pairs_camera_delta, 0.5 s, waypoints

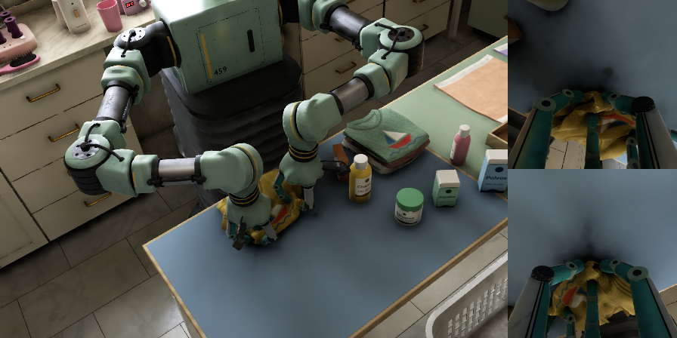R 5 143 1086, 15 62 77, -76 -43 49, 28, tips 0 -23 146, 19 11 147, -20 11 146. L 103 70 1141, 0 69 72, 33 68 -66, 31, tips 0 24 147, 20 -12 146, -21 -12 147. Base. Camera 1704, -12 -71 -70

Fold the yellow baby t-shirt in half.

R: position x=-1 y=-2 z=-7 rotation rx=+0.2 ry=-0.2 rz=+0.4 grip=+8 thumb thumb_x=+0 thumb_y=-3 thumb_z=+0 index index_x=+4 index_y=+2 index_z=+0 middle middle_x=-4 middle_y=+2 middle_z=+0 | L: position x=+3 y=-4 z=-5 rotation rx=+0.1 ry=-0.7 rz=-0.5 grip=+4 thumb thumb_x=+0 thumb_y=+2 thumb_z=+0 index index_x=+3 index_y=-2 index_z=+0 middle middle_x=-3 middle_y=-2 middle_z=+0
